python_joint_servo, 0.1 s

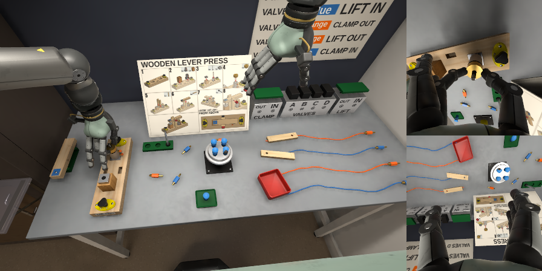R joints 140 31 -131 100 -73 39 59, 535 -233 341, 0 0 -100, 0 100 0, 126, tips 0 -75 145, 23 74 147, 0 74 147, -23 74 147. L joints 106 36 -127 90 -67 15 -56, 554 279 92, -8 3 -100, 95 -31 -8, 24, tips 0 22 143, 23 -82 144, 0 -20 145, -23 -79 145. Torso joints 792. Base. Camera 131 -6 661, 61 -6 -79, -9 -100 0
right.servo_j([2.446, 0.548, -2.287, 1.737, -1.276, 0.675, 1.021])
right.gripper.move(0.126)
right.move_thumb(0.000, -0.075, 0.145)
right.move_index(0.023, 0.074, 0.147)
right.move_middle(0.000, 0.074, 0.147)
right.move_ring(-0.023, 0.074, 0.147)
left.servo_j([1.852, 0.632, -2.214, 1.572, -1.164, 0.266, -0.979])
left.gripper.move(0.024)
left.move_thumb(0.000, 0.022, 0.143)
left.move_index(0.023, -0.082, 0.144)
left.move_middle(0.000, -0.020, 0.145)
left.move_ring(-0.023, -0.079, 0.145)
torso.move(0.792)
base.move(0.000, 0.000, 0.000)

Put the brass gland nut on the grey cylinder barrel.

left.servo_j([1.863, 0.619, -2.232, 1.598, -1.158, 0.232, -1.432])
left.gripper.move(0.009)
left.move_thumb(0.000, -0.002, 0.134)
left.move_middle(0.000, 0.016, 0.127)
left.move_ring(-0.023, -0.080, 0.144)
